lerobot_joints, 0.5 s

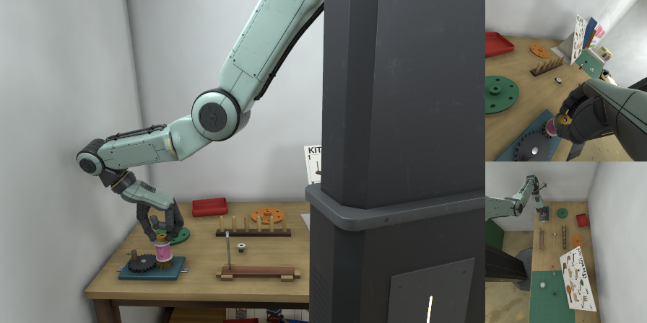R joints -58 28 51 -16 -111 153, 380 339 871, 0 0 -100, -11 -99 0, 23, tips 19 36 149, 31 77 150, 8 78 150, -13 48 79. Torso joints 835. Base. Camera -502 328 1321, 93 -24 -29, -26 -96 -5
{"j1.pos": -57.5, "j2.pos": 27.6, "j3.pos": 50.7, "j4.pos": -16.4, "j5.pos": -111.4, "j6.pos": 152.7, "grip.pos": 20, "thumb_x.pos": 19.4, "thumb_y.pos": 35.9, "thumb_z.pos": 148.9, "index_x.pos": 30.8, "index_y.pos": 76.9, "index_z.pos": 150.1, "middle_x.pos": 7.8, "middle_y.pos": 78.2, "middle_z.pos": 149.7, "ring_x.pos": -13.4, "ring_y.pos": 48.5, "ring_z.pos": 79.5, "t1.pos": 834.5, "forward.pos": 0.0, "left.pos": 0.0, "turn_left.pos": 0.0}

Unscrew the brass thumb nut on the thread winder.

{"j1.pos": -60.2, "j2.pos": 23.1, "j3.pos": 58.1, "j4.pos": -23.6, "j5.pos": -109.9, "j6.pos": 138.7, "grip.pos": 4, "thumb_x.pos": 21.4, "thumb_y.pos": 54.7, "thumb_z.pos": 142.3, "index_x.pos": 29.1, "index_y.pos": 66.9, "index_z.pos": 147.7, "middle_x.pos": 7.8, "middle_y.pos": 68.4, "middle_z.pos": 145.8, "ring_x.pos": -13.4, "ring_y.pos": 48.5, "ring_z.pos": 73.5, "t1.pos": 834.5, "forward.pos": 0.0, "left.pos": 0.0, "turn_left.pos": 0.0}
